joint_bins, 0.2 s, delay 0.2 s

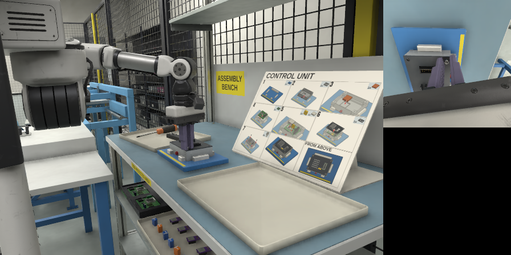R joints -71 107 89 130 76 79 -147, 604 32 916, 0 0 -100, -100 2 0, 12. Torso joints 609. Base. Camera 48 -628 1145, 65 74 -20, 75 -66 -5

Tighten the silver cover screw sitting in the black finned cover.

127 128 128 128 127 127 122 1 128 128 128 128
